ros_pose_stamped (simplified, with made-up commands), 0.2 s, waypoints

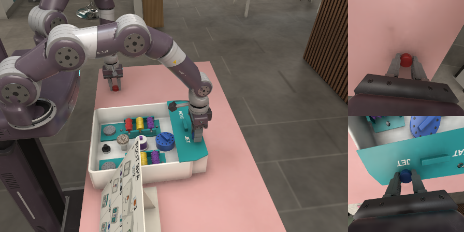R 557 -122 906, 0 0 -100, -2 100 0, 31. L 237 381 794, 0 0 -100, -100 -1 0, 31. Base. Camera 380 -839 1637, 10 75 -66, 99 -13 0
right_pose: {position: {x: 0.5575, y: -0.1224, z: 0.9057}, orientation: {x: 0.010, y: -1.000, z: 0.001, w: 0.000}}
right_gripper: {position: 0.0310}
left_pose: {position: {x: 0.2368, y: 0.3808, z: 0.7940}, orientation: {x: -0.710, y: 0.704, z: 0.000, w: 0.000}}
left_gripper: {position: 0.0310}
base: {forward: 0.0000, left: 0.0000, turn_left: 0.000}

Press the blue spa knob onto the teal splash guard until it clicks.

right_pose: {position: {x: 0.5572, y: -0.1233, z: 0.9039}, orientation: {x: 0.010, y: -1.000, z: 0.001, w: 0.000}}
right_gripper: {position: 0.0211}
left_pose: {position: {x: 0.2365, y: 0.3809, z: 0.7938}, orientation: {x: -0.713, y: 0.701, z: 0.000, w: 0.003}}
left_gripper: {position: 0.0000}
base: {forward: -0.0006, left: -0.0005, turn_left: 0.000}
